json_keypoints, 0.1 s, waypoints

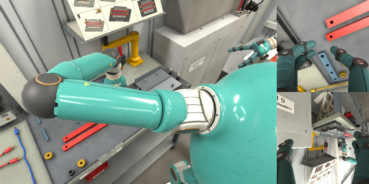R 398 -284 151, 26 79 -56, -95 31 0, 126, tips 0 -75 146, 12 74 147, -12 74 147. L 360 376 89, 3 -3 -100, 10 99 -3, 31, tips 0 25 146, 12 -23 146, -12 -24 147. Base. Camera -146 431 683, 64 -20 -74, -29 -96 0
{"right": {"points": [366.5, -378.5, 217.9, 467.0, -306.5, 151.3, 328.2, -260.8, 151.3], "thumb": [0.0, -74.9, 145.6], "index": [11.5, 73.7, 146.7], "middle": [-11.5, 73.7, 146.7]}, "left": {"points": [356.4, 379.9, 209.3, 362.2, 401.4, 88.7, 357.1, 350.2, 90.2], "thumb": [0.0, 25.1, 145.9], "index": [11.5, -23.1, 146.5], "middle": [-11.5, -23.8, 147.0]}, "base": [0.0, 0.0, 0.000]}

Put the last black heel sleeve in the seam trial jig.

{"right": {"points": [366.8, -378.3, 218.6, 467.1, -306.2, 151.7, 328.2, -260.7, 152.1], "index": [11.5, 73.6, 146.8], "middle": [-11.5, 73.6, 146.8]}, "left": {"points": [335.7, 425.8, 204.9, 337.4, 448.0, 84.2, 339.9, 396.7, 85.7], "thumb": [0.0, 25.2, 145.9], "index": [11.5, -23.0, 146.4], "middle": [-11.5, -23.9, 147.0]}, "base": [-0.4, -0.1, 0.000]}
